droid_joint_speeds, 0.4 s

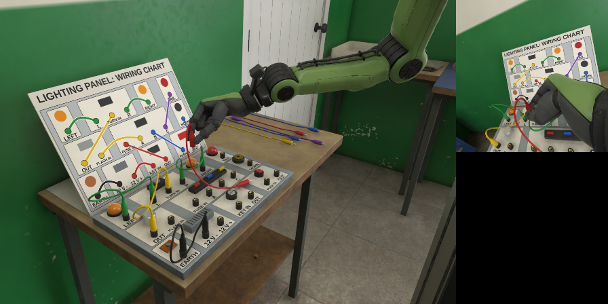R joints -13 21 100 -29 88, 503 -274 993, 62 46 -63, 59 -81 0, 0, tips 16 38 124, 16 59 126, 7 45 63, -10 43 55. Torso joints 922. Camera 559 436 1332, -16 -87 -47, -98 18 1

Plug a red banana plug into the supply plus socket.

[0.05, -0.34, -0.21, 0.17, -0.39, 1.00, 0.000, 0.000, 0.000, 0.000, 0.000, 0.000, 0.000, 0.000, 0.000, 0.000, 0.000, 0.000, 0.000]
